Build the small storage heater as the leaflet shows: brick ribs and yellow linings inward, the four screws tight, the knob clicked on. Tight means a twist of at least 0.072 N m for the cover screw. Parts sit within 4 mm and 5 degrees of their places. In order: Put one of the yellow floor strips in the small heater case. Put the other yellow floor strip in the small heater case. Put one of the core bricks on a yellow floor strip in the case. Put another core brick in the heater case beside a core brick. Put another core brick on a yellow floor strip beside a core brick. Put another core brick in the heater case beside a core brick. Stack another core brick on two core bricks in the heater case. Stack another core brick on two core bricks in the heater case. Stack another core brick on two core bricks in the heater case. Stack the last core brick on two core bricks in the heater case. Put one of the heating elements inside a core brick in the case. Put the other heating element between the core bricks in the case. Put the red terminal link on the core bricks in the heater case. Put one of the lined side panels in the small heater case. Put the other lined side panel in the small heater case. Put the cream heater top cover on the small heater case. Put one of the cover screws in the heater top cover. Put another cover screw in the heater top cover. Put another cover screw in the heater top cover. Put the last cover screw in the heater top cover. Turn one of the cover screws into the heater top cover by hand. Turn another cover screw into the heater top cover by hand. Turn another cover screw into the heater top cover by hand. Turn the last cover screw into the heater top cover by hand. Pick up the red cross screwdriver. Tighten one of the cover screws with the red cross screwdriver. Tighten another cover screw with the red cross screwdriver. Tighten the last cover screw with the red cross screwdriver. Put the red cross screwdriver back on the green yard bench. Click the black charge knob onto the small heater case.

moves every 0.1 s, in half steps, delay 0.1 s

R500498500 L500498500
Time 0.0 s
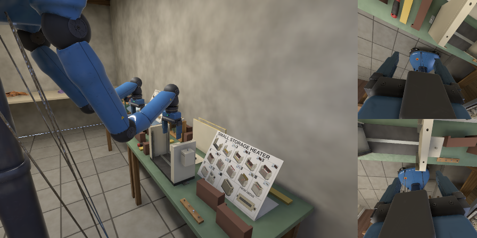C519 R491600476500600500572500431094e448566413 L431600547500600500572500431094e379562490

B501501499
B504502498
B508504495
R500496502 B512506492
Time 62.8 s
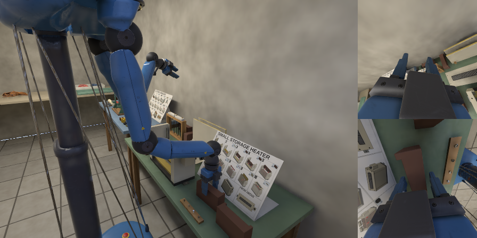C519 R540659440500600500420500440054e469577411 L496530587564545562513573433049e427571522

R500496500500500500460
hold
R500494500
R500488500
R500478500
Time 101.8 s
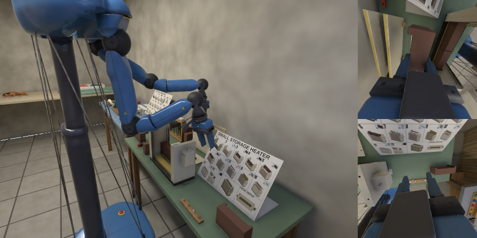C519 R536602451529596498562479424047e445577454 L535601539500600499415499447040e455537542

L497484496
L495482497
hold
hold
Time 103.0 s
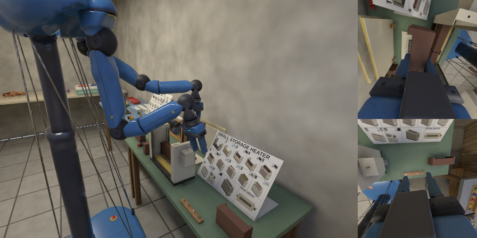C519 R523602436529596498562480424047e434577442 L522600523500600499415499447040e444537530

B479494500
L511494514500500500500
hold
hold
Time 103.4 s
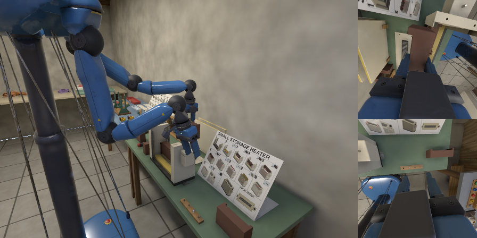C519 R517602428530595499562480424047e427577433 L515599516500600500415500447040e436538521

hold
hold
hold
hold
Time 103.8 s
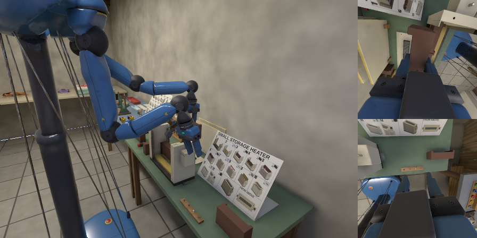C519 R519602430529596498562479425047e428577434 L517601518500600500415500447040e437538522

hold
hold
hold
R498496500 L498488500
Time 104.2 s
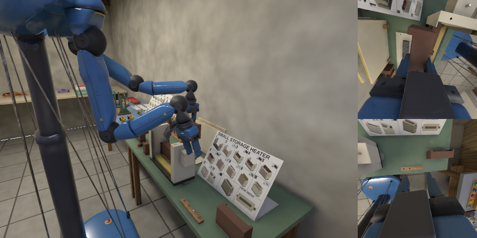C519 R519602430529596498562479425047e427577434 L517601518500600500415500447040e437538522

L495484495
hold
hold
hold
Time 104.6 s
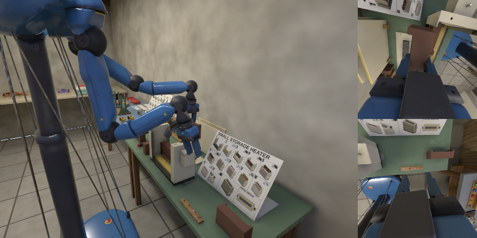C519 R519603430529596498562479425047e428577434 L517601518500600500415500447040e437538522

hold
hold
hold
hold
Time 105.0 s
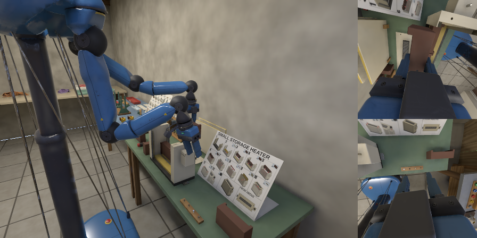C519 R519603430529596498562479425047e427577434 L517601518500600500415500447040e437538522

L479484488
L461484477
L438486461
L421486450
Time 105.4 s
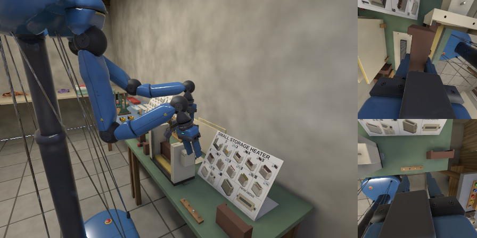C519 R519603430529596498562480425047e428577434 L512600515500600500415500447040e433543521

L412488446
L414494447
L434518454
L456546464
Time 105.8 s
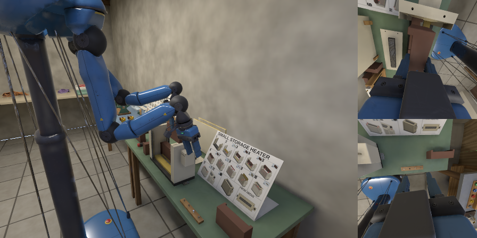C519 R518602430529596498562479425047e428577434 L494602503500600500415500447040e418558517

L480560471
L495564474
L500564478
L500560480
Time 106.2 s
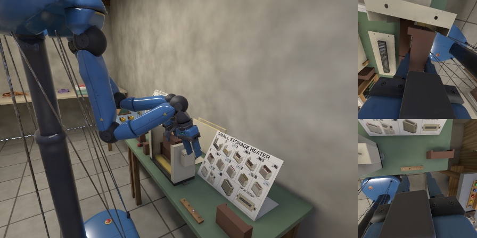C519 R519603430529596498562479425047e427577434 L490619497500600500415500447040e412562515

R496494499 L497556486
L497554494
L498556498
L498554498
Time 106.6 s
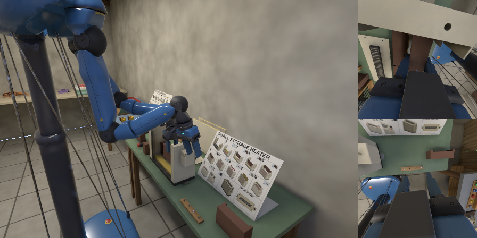C519 R518603430529596498562479425047e427577434 L490635495500600500416500446040e413561513

L500548498
L498540498
L498522500
L498506500
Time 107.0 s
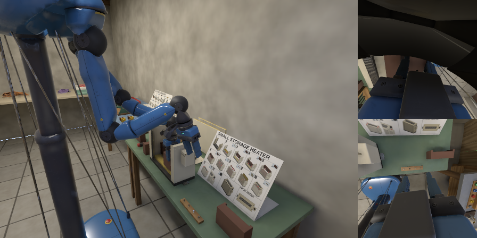C519 R519603430529596498562479425047e427577434 L490648495500600500416500446040e418557512

L498494500
hold
hold
L498494500500502500514
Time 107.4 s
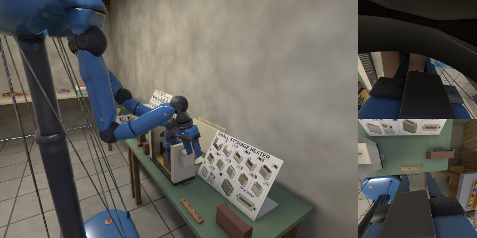C519 R518603430529596498562479425047e427577434 L490650495500600500416500446040e419556512

L498494500500502500507
hold
hold
hold
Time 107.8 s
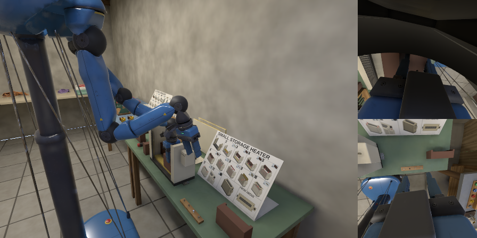C519 R518603430529596498562479425047e427577434 L490650495500600500415500447046e420555512

L496498501500500500500
L500486500
L500466500
L500446508500496500500
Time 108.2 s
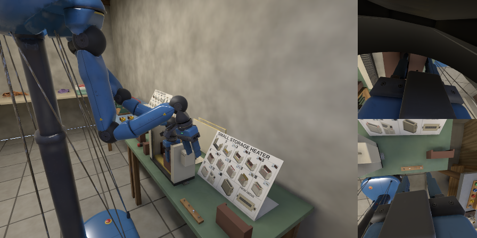C519 R518603430530596498562479425047e427577434 L490648495501600500415500447047e419556512

L501430526500486498500
L501422549499474496500
L499426569499464494500
L492428583498458492500
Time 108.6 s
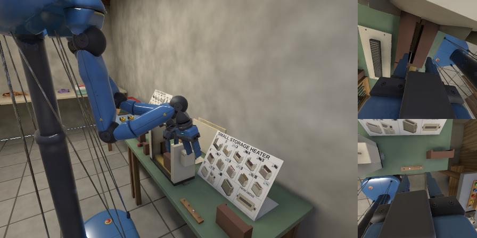C519 R518603430530596498562479425047e427577434 L491633503503600500424502435047e412562516

L482430585498456492500
L473430581498456492500
L466428576497458493500
L457430573497458494500
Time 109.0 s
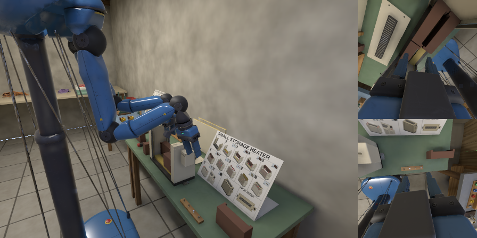C519 R518603430529596498562479425047e427577434 L486618521510599500449505414047e402568523

L449432571499458494500
L443438572499456494504
L441448576497450494500
L445468586495444497503
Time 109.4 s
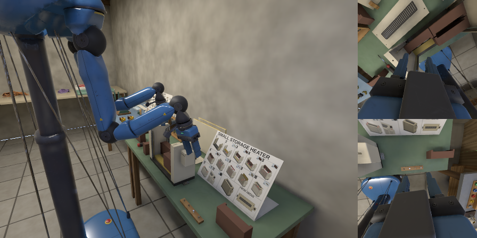C519 R518602430530596498562479425047e427577434 L475604537516599502480505402047e392572528

L451488595494438499500
L462508599494434501500
L470528599494436503500
L474540599494436503505
